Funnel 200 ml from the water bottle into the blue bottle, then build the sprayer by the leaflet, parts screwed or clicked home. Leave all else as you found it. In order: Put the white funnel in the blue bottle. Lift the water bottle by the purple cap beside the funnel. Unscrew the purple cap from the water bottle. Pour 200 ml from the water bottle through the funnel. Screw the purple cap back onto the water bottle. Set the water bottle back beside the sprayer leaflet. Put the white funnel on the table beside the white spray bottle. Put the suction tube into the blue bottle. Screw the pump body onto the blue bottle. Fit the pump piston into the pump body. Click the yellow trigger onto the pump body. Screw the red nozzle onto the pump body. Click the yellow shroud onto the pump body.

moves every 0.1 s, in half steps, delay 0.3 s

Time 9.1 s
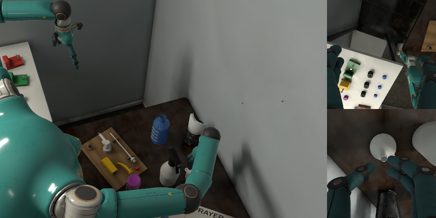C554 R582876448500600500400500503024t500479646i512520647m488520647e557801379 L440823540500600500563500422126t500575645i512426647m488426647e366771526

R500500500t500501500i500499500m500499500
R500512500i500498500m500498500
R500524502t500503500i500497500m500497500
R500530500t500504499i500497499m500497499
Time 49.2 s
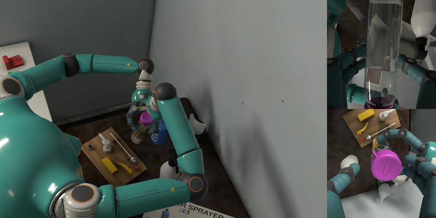C554 R525815462485597520480478595074t500454646i512545646m488545646e558781383 L521838468502556417598514512047t500534645i512469647m488471646e445815518

Rt500503500i500495500m500495500
Ri500495500m500495500
Rt500504500i500495500m500495500
Rt500505500i500495500m500495500
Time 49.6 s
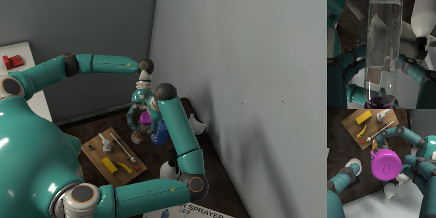C554 R525816462485597520482477596072t500454646i512543646m488544646e558781383 L521838468502556417598514512047t500534645i512469647m488471646e445815518

Ri500495500m500495500
Rt500505500i500495500m500495500
Rt500505500i500495500m500495500
Rt500505500i500499500m500495500
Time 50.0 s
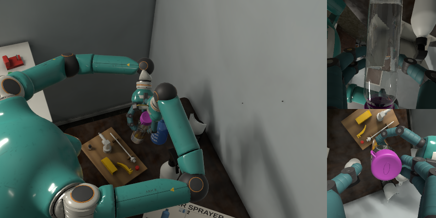C554 R525816462485597520482477596061t500459646i512538646m488538647e558781383 L521838468502556417598514512047t500534645i512469647m488471646e445815518

Rt500505500i500501500m500495500
Rt500505500m500499500
Rt500505500m500501500
Rt500505500m500501500
